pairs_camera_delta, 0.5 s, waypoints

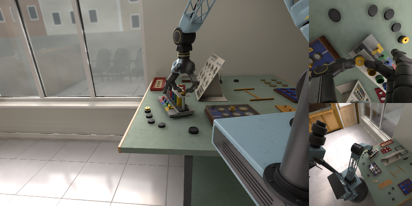R 154 -61 927, 5 92 38, -84 -17 52, 22, tips 0 -25 158, 30 95 176, 0 20 160, -30 95 176. Base. Camera 441, -5 -93 -38

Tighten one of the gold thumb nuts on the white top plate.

position x=+0 y=+1 z=-1 rotation rx=-1.8 ry=-34.2 rz=-13.9 grip=+6 thumb thumb_x=+0 thumb_y=-4 thumb_z=+0 index index_x=+0 index_y=+6 index_z=-3 middle middle_x=+0 middle_y=+4 middle_z=+0 ring ring_x=+0 ring_y=+6 ring_z=-4
